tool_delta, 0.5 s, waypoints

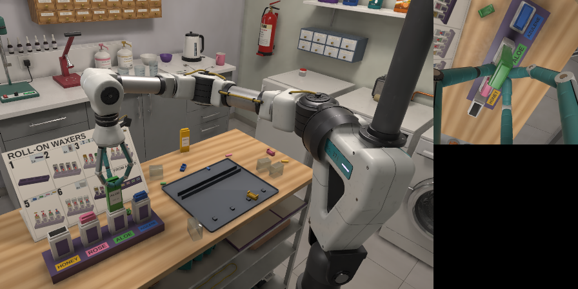R -274 580 757, -3 100 2, 59 3 -81, 13, tips 0 -22 198, 8 4 197, -5 5 198. Base. Camera 811, 3 49 87, 100 -6 0

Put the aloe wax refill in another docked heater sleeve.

R500500514500500500487t500526491i496485495m507481494 B500500500
